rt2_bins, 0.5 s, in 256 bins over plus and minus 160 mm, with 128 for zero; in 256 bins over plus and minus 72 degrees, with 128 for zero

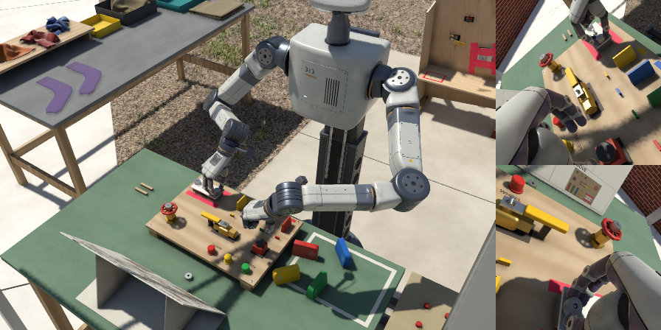R 435 -225 925, 0 0 -100, 96 -29 0, 15, tips 14 31 124, 24 62 126, 6 61 125, -10 43 56, -22 42 51. L 551 30 992, 0 -1 -100, 0 100 -1, 41, tips 15 -19 124, 24 -75 126, 7 -74 125, -10 -40 66, -22 -39 60. Base. Camera 1294 532 2013, -61 -44 -65, -57 82 -3

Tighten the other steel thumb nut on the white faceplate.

0 127 128 128 128 128 179 191 128 125 128 128 132 128 128 132 128 128 127 129 128 127 129 128 128 128 128 128 128 147 128 128 128 128 128 128 128 128 128 128 128 128 128 128 128 128 128 128
